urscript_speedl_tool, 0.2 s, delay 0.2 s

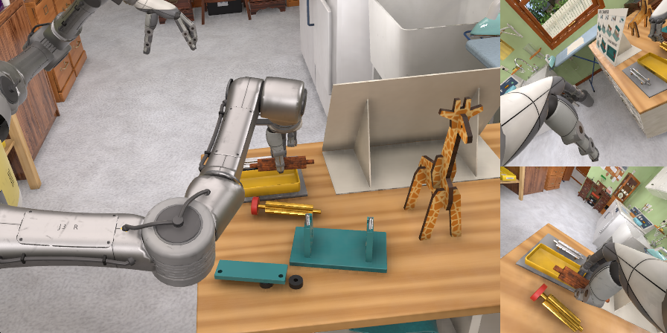R 12 638 976, 0 100 0, 3 0 100, 22, tips 15 31 134, 26 68 136, 8 69 135, -11 47 60. L -256 492 1343, 0 100 0, -98 0 -17, 104, tips 9 10 133, 25 -112 135, 6 -113 135, -11 -113 131. Camera 758, -5 55 83, 100 8 0

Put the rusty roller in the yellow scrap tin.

speedl(in_tool([0.086, 0.098, 0.014, 0.02, -0.01, -0.15]), a=5) # right
rq_move(238) # right
set_thumb([0.000, 0.000, 0.000]) # right
set_index([0.000, 0.000, 0.000]) # right
set_middle([0.000, 0.000, 0.000]) # right
set_ring([0.000, 0.000, 0.000]) # right
speedl(in_tool([0.000, 0.000, 0.000, 0.00, 0.00, 0.00]), a=5) # left
rq_move(0) # left
set_thumb([0.000, 0.000, 0.000]) # left
set_index([0.000, 0.000, 0.000]) # left
set_middle([0.000, 0.000, 0.000]) # left
set_ring([0.000, 0.000, 0.000]) # left
